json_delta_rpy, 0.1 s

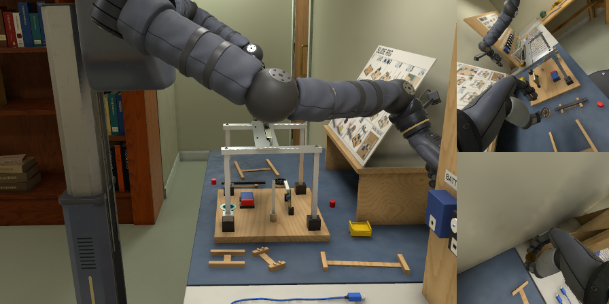R 704 -280 995, 13 5 -99, 53 -85 2, 17, tips 15 29 124, 24 61 125, 7 63 125, -10 43 56, -22 41 51. L 358 261 1041, 2 -14 -99, -14 98 -14, 33, tips 15 -23 124, 23 -70 125, 6 -71 125, -10 -40 66, -22 -39 59. Base. Camera 251 -1112 1362, 1 95 -30, 100 -2 -2

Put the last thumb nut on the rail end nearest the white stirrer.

{"right": {"position": {"x": 0.1, "y": 0.1, "z": 8.9}, "grip": 0.03}}
